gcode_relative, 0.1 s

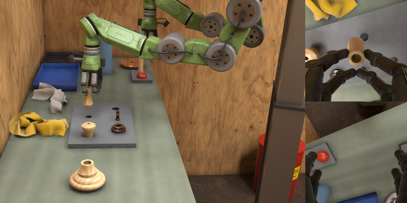R 504 -227 217, 0 0 -100, 0 100 0, 126, tips 18 -74 147, 18 74 147, -18 74 147, -18 -74 147. L 615 190 142, 0 0 -100, 6 -100 0, 21, tips 19 19 146, 18 -19 147, -18 -6 143, -18 7 143. Base. Camera 47 1624 735, 21 -90 -38, -97 -24 4

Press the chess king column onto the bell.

T2 G91 G1 X-6.1 Y14.7 Z6.8 A0.1 B0.2 C1.2 S6.8
